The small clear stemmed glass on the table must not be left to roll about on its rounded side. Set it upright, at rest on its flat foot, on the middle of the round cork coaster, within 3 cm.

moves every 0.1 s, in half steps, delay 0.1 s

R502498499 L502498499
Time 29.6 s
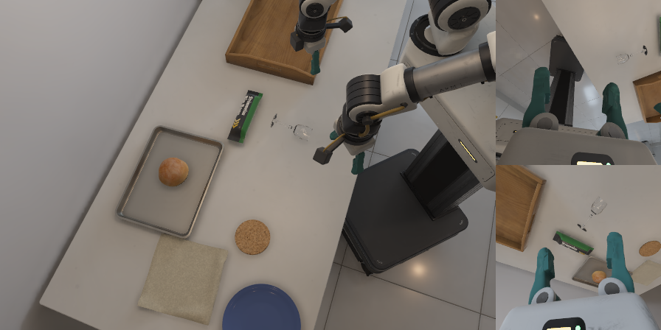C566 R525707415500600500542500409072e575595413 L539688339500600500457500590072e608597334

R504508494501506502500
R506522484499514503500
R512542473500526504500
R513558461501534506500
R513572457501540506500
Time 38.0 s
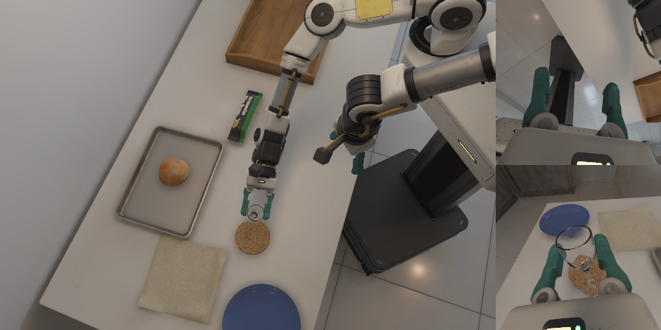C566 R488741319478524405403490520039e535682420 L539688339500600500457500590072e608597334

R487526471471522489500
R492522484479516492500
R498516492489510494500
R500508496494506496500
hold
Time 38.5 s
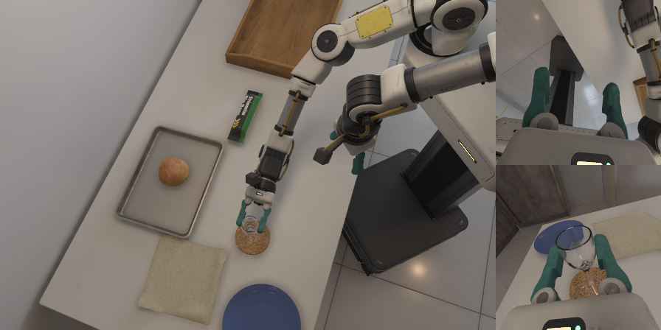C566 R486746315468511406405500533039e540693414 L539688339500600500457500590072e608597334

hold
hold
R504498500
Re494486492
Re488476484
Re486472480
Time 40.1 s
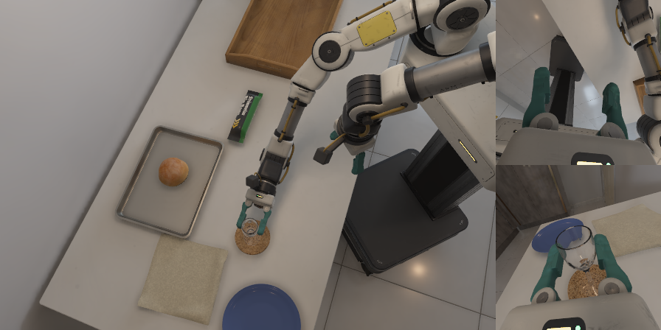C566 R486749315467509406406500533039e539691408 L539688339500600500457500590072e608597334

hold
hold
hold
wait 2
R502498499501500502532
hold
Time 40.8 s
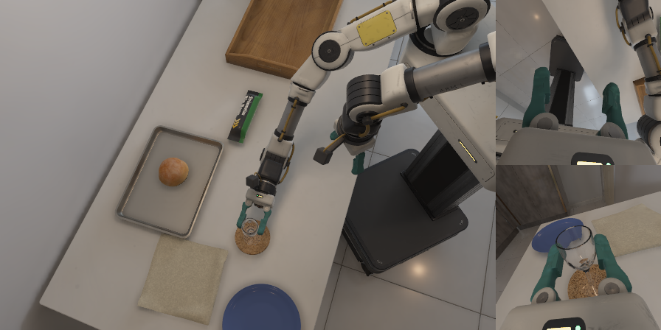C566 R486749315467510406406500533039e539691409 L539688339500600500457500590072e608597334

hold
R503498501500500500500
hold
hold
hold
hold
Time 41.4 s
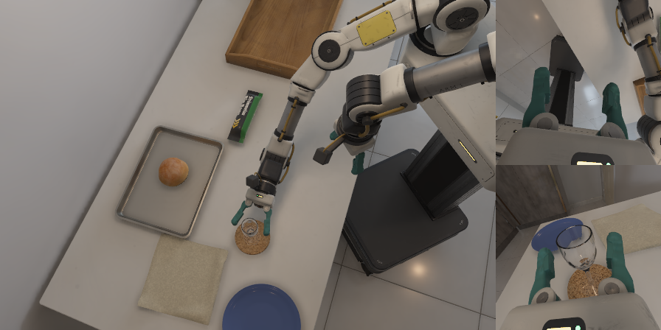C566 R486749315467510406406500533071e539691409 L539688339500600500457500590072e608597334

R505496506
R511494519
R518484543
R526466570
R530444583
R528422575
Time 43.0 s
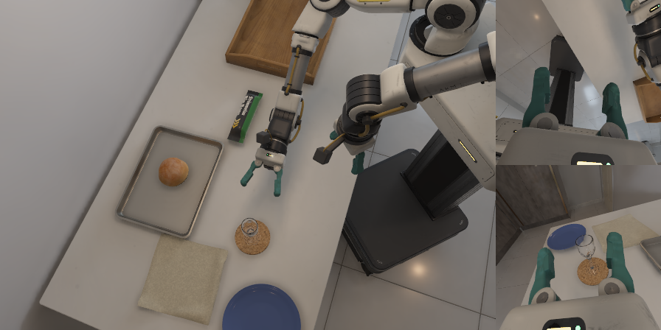C566 R493730335467510406406500533071e539677439 L539688339500600500457500590072e608597334

hold
hold
hold
hold
hold
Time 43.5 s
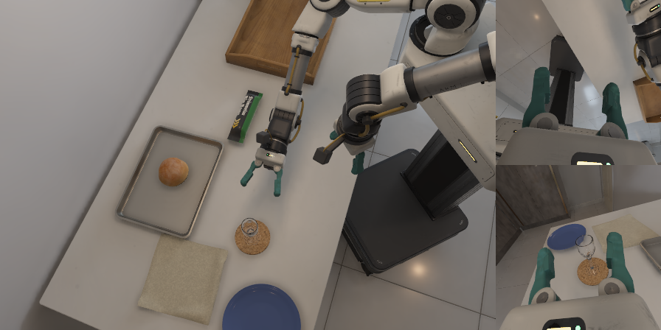C566 R493730335467510406406500533071e539677439 L539688339500600500457500590072e608597334

hold
hold
hold
hold
hold
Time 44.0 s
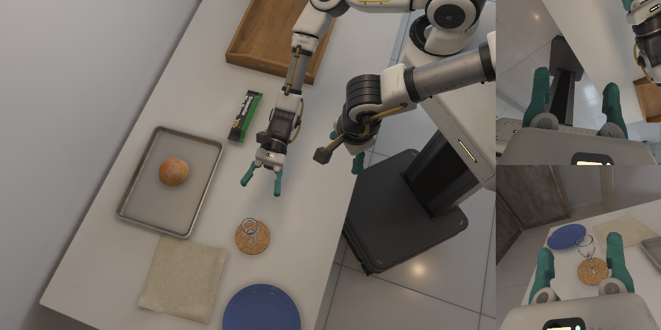C566 R493730335467510406406500533071e539677439 L539688339500600500457500590072e608597334

done
